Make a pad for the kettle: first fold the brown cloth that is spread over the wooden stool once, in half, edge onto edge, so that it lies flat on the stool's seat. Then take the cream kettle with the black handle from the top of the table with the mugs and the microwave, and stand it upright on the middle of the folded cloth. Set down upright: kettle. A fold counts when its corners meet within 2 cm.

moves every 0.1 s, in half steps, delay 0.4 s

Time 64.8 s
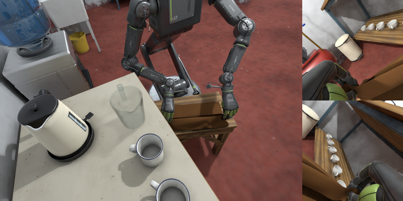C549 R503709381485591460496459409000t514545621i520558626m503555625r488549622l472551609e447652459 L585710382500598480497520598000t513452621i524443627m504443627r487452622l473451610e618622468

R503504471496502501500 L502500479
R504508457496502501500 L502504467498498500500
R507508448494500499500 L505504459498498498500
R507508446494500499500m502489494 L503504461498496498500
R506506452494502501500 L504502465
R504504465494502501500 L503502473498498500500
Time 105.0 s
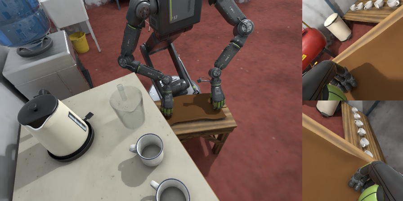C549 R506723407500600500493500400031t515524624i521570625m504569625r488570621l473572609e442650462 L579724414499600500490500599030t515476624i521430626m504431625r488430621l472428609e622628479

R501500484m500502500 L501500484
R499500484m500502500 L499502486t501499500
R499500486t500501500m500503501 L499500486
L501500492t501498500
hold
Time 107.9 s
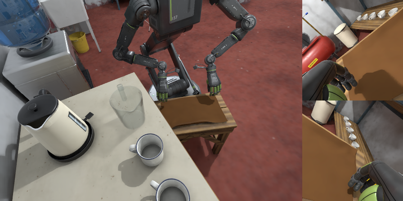C549 R500715430499599486493486401030t515525624i521569625m504570626r488570621l473572609e432645480 L578714436502599486490514599030t515476624i521431625m504430625r488430621l472428609e633629496

hold
R501508492 L503510495
R499518484 L504520491
R499524482 L504524491
R499526484 L504524491
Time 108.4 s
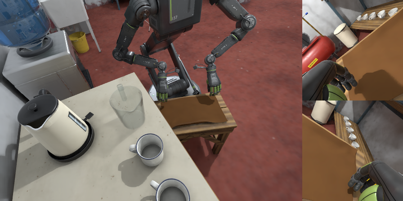C549 R499715430499599486493486401030t515525624i521569625m504570626r488570621l473572609e431645479 L578714436502599486490514599030t515476624i521431625m504430625r488430621l472428609e633629496

R499522492 L503522495
R500518498 L500518500
R502512500 L500514500
R500508500 L500508500e495500493
R500504500 L500504500e499498492
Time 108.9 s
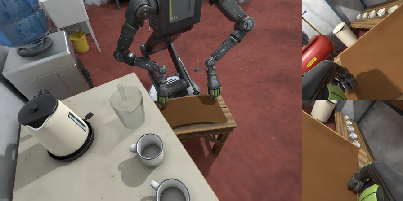C549 R499721426499599486492486401030t515525624i521569625m504570626r488570621l473572609e433646477 L579720434502599486490514599030t515476624i521431625m504430625r488430621l472428609e631631495

Rt500499500 Le500500498
hold
hold
hold
hold
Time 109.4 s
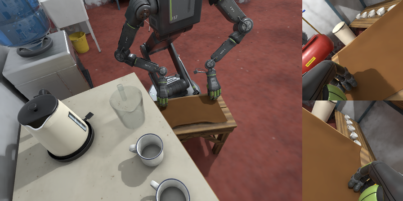C549 R499723426499599486493486401030t515525624i521569625m504570626r488570621l473572609e434647477 L578723434502599486490514599030t515476624i521431625m504430625r488430621l472428609e629632495

Rt501499501
L502502498
Rt501498501 Lt499500500
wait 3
R500502500
hold
hold
R500502498 L502502498
R499500494 L501502494
R498500490t501498500 L500502490
R499502486 L499500486
R499500484 L501500484t501500500
R499500484 L501500484
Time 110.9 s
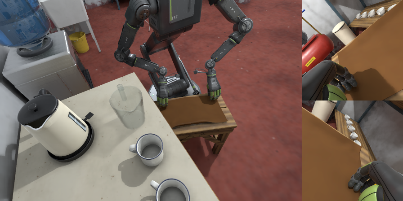C549 R499723426499599486493486401030t515525625i521569625m504570626r488570621l473572609e434647477 L579723434502599486490514599030t515476624i521431625m504430625r488430621l472428609e629632495

R499500484t500501500 L499500484
R499500484 L499500484
R500500488t499502500 L500500488t501499500
L501500494
Rt499502500
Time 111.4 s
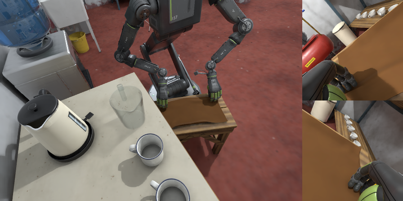C549 R499723422499599486492486401033t516522625i521569625m504570626r488570621l473572609e435647475 L579723430502599486490514599030t515476624i521431625m504430625r488430621l472428609e628632493

hold
hold
Rt500506500i500496501m500494500r500495500l500495500 Lt500495500i500505500m500505500r500504500l500505500
R500500510498500500500r500491500 L498500511
R498502523t500506500i500495500m500494500r500496500l500495500 L498500521498500500500i500506500m500505500r500504500l501505500
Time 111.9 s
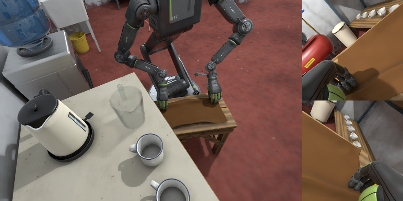C549 R499723420499599486493486401031t515524625i521569625m504570626r488570621l473572609e435647474 L578723428502599486490514599030t515476624i521431625m504430625r488430621l472428609e628632491

R499502529496500501500t499505499i500493499m500495499r500496500l500495500 L497500527496498501500t500496500i500506500m500505500r500504500l501505500
R499504529496500499500t501513496i500490497m500495498r500494500l500492500 L497502529496498501500m500505500r500504500
R498504525496500499500t502524490i499485495m500492497r500493500 L498502523496500499500t500499500i500501500m500501500r500505500l500504500
R501504516496500501500t503526488i499485494m500492496 L499504514496502499500t501488496i500508497m500503498r500507500l500506500
R501502508496500501500t502517493i499490497m500495498r500497500l500498500 L499504508496500499500t502477491i499514495m500506497r500507500l500506500
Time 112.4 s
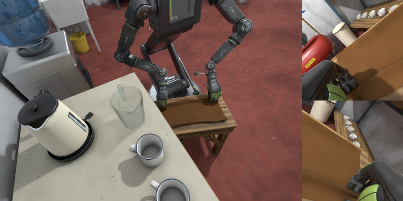C549 R499723423499599485492485401018t516531624i521565626m504563626r488564621l472566609e435647476 L578723431502599485490515598020t516470624i521436626m504435625r488435621l472433609e628633493

R501502504t501513495i500491497 L501502506496500501500t502478491
R500504500498500500500t501511496i500492498m501497500r500498500l500498500 L500502500t501487495i500508497m500504499
R501504494t501506498i500493498r500498500l500498500 L501502494t501490496i500507498l500501500
R502502487t500502500i499495499m500497500l500498500 L502502487t501493498i500506498m500502500r500501500l500501500
R501500482t500500501i499496500m500498500r500498500 L503502483t500497499i500504499m500501500
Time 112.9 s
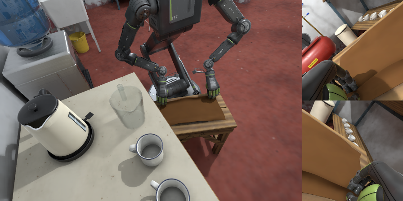C549 R499724428499598481492481402000t516543621i521557624m504558624r488557621l472559609e435647480 L577724435502598481490519598001t516459621i521444624m504442623r488444621l473442609e628635498

R500500478t500498501i500498500l500499500 L502500479t500499500i500503499r500502500l500501500
R502500475t500498501l500498500 L500500480t499502501i500502500m500500501l500501500
R502500477t499498501r500499500 L500500480t499503501
R500498478t499498501r500499500 L501500482t499504502i500501500m500499501
R500498480t500498501 L503500483l500501500
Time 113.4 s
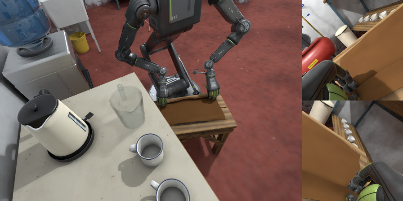C549 R499723425499598480493480402002t516541622i520557625m504559625r488554621l472556610e435647479 L578724433502598481490519598001t516459622i521444624m504442624r488445621l473444609e628635497

R501500482 L501500484t500503501
R501498486 L502500487r500501500l500501500
R500498490t500499500i500501500 L501500492m500501500
R501500494r500499500
Rt500499500
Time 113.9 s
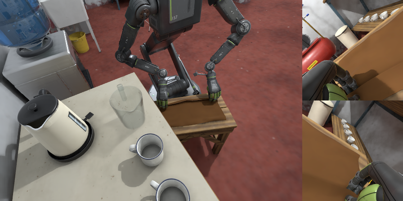C549 R499723420499598480492480402004t515538624i521556625m504558625r488553621l472554610e436648477 L578724428502598481490519598004t515462623i521444625m504442625r488447621l472445609e627635495

Lt500501501
hold
Rt500502500i500498500m500499500 L502500498t500498500i500502500
R500496500t501514496i499493498m500496499 L502498498t501486495i499508497m500504498l500501500
R500492500t503526489i499486495m500493497 L502494500t503474488i499515494m500507497r500501500
R500490500t505534481i499482491m500490495l500499500 L500492500t505467482i498519492m501510496
R500492500t505534481i499481491m500490495r500499500 L500492500m501509496
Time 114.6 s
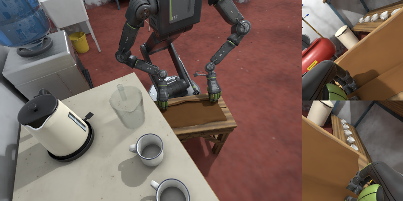C549 R499723418499598480492480402005t515537624i521557625m504557625r488552621l472554609e436648475 L578723427502598481490519598005t515464624i521444625m504442625r488448621l472446609e626635494

R500494500l501498500 L500494500t504468482i497519491r500501500l500501500
Rm501490496 Lt504468482m500509496r500502500l500502500
R500496498i499480491m501489496r500499500 L502498500t505469483i495519491m500510496
R500494498t504534481 L502494500i498521490
R501484494502500500500l500499500 L503482493t507469483
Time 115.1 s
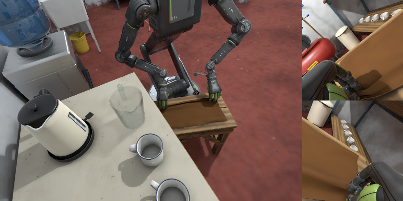C549 R499721418499598480493480402000t515540623i520555625m503556624r488551621l472553610e435648476 L578722427502598481490519598000t516458622i526447625m505445624r488449621l472447609e627634494

R500470488504500501500t505535481i501479491m502489495r500499500 L504470487502500500500i499522490r500501500l500501500
R499460484504500501500 L503458483504500499500m501511495
R501454482506500499500r500499500 L504452479504498499500t507468482e517470479
R499456482m501489495l500499500 L504454479504498499500i498523489e516468477
R499460484504498501500 L505460483506500499500
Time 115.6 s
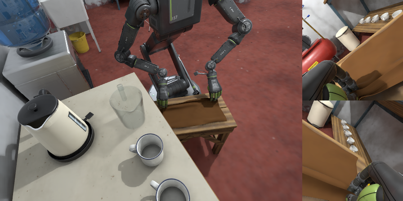C549 R499719417499598481493481402000t515540623i518555625m503555625r488550621l473552610e435647475 L578719426501598481490519598000t513457622i520445626m504445625r488450622l472448609e628633494

R500468488504498501500t505535480 L504468487r500501500
R501478492i501478490 L502476489
R499488496 L503486495
hold
Rr500499500
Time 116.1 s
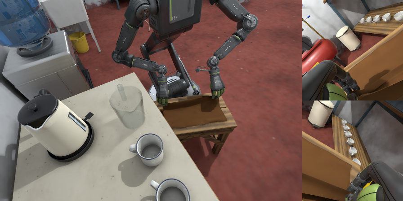C549 R500707413499599485493485401000t516541623i518555625m504555625r488549621l473551610e432645471 L578708421502599485490515598000t513457622i522446626m504445625r488451622l472449609e632626489

hold
hold
hold
Rm501489494
R501494496 L501494496
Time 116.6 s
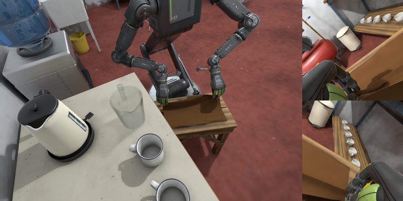C549 R500706412499599486493486401000t517541624i521555626m504555625r488549622l473550610e431645470 L579706420502599485490515598000t513457622i522446626m504445625r488452622l472449609e632625488

R500480480498500500500e499498482 L502480479
R502464463494500501500e497496472 L501464461496500501500
R503452449490498502500 L501450449494500501500
R504446442490496502500 L502444443494500501500
R503444438490498500500 L503444438494502499500e498468466
R505448436488498500500 L503446437494502499500e495468462
R506456432484500501500 L504456432494500499500e490476465
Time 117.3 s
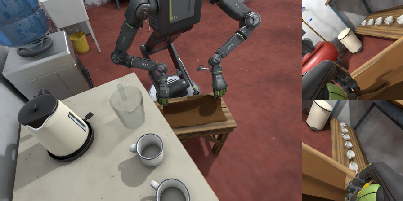C549 R500700406499599483494483402000t517541623i521555626m505555625r488548621l473550610e431644467 L579700414502599484489516598000t513457622i522446626m504445625r488452622l472449609e633623486

R507464428480502502500 L507462426492500499500e483482464
R509468427480504502500 L509466425492500499500e481482465
R508474430482504501500t503535480 L509472427494500499500e480486467
R507492436486504501500 L507490438494500501500e474496470
R506510444488504500500 L505508448
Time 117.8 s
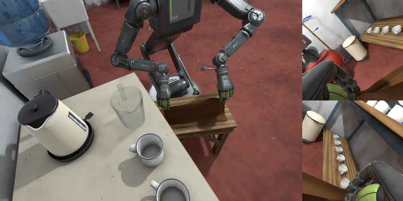C549 R501687388498596471495471405000t517541623i521555626m505555625r488548621l473550610e432644458 L580687396502597478490522597000t513457622i522446626m504445625r488452622l472449609e631615477

R506524456492506501500 L505524460
R504532467 L505534473
R503538481502504500500 L504540487500500500500
R500536498504504499500 L501538504504500499500
R497526529510500498500e494500509 L498528533506500499500
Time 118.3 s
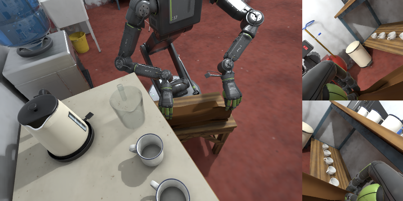C549 R503685369496591458492458410000t517541623i521555626m505555625r488548621l473550610e440646450 L582685377502596473490527596000t513457622i522446626m504445625r488452622l472449609e625613468

R493516554514498498500e475494517 L496518556508500501500
R491512565514496498500 L494514566511500502500
R493514564516496499500 L495516564511500502500e524498520
R494522558518498499500 L496524558512500500500
R495530552520498498500 L497532551512500500500
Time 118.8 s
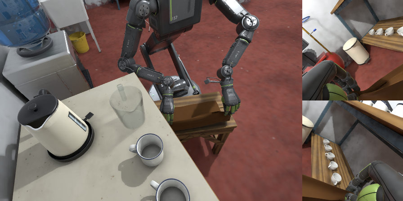C549 R503694369495593463489463408000t517541623i521555626m505555625r488548621l473550610e444648450 L581694379502597477490523597000t513457622i522446626m504445625r488452622l472449609e620617467

R496532543518498499500 L496534545513500502500
R496530535514498499500 L497530537511500502500
R499522527512498498500 L499524527508500501500
R500516520510498498500 L500516520506500501500
hold
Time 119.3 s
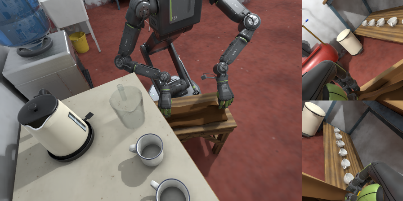C549 R502701385498598479491478403000t517541623i521555626m505555625r488548621l473550610e438647456 L580701395501599488490513599000t513457622i522446626m504445625r488452622l472449609e625619473

R498500502 L499502504
hold
hold
R500498502
hold
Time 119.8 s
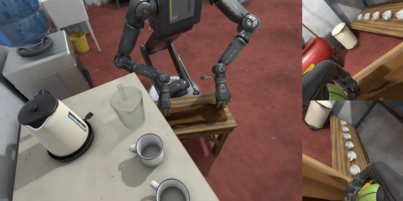C549 R501706391499599487493487401000t517541623i521555626m505555625r488548621l473550610e437647458 L579706400500600493490507599000t513457622i522446626m504445625r488452622l472449609e625621475

L502496502
R500496502
hold
R500498502 L500498502
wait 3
R502476489492498503500 L502476487496500499500e505486493
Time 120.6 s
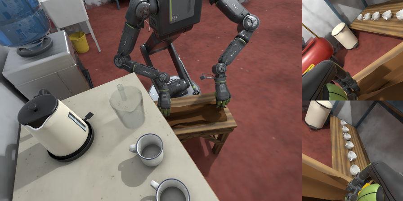C549 R501706391499599487493487401000t517541623i521555626m505555625r488548621l473550610e437647458 L579706401500600493490507599000t513457622i522446626m504445625r488452622l472449609e625621475

R504452477483496507500 L504450475489500498500e509478492
R504434467477494510500 L506432464486500499500e513474494
R503428463474494511500 L505428459484500499500e511474492
R505428459472492511500 L506426454481500497500e508476490
R506434456472492513500 L506432452484500499500e504478489
R506452452470496515500 L505448450486500499500e498484486
R507468450471498517500 L505466448487500498500e489490482
